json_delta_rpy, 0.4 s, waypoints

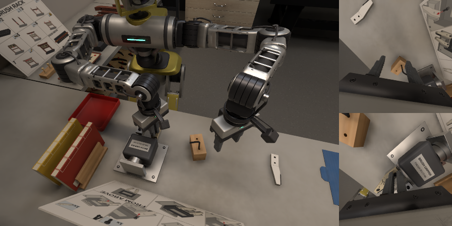R 419 127 83, 1 0 -100, 83 -56 0, 9. L 470 363 153, 0 0 -100, 61 -79 0, 55. Base. Camera 774 269 638, -62 -14 -77, -18 98 -4

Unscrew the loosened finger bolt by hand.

{"right": {"position": {"x": -0.5, "y": -0.8, "z": 0.0}, "rotation": {"roll": -0.2, "pitch": 0.1, "yaw": 6.2}, "grip": 0.06}, "left": {"position": {"x": -0.4, "y": 0.1, "z": -0.7}}}
